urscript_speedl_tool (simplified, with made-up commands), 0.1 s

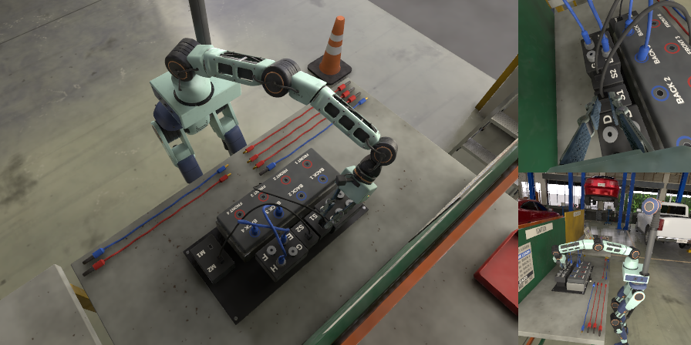R 201 1006 407, -46 81 -37, -62 1 79, 21. Base. Camera 1161, -1 87 50, 100 1 0

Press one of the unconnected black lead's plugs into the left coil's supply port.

speedl(in_tool([-0.015, 0.000, 0.019, 0.00, 0.00, 0.00]), a=5)
rq_move(237)
set_base([0.000, 0.000, 0.00])
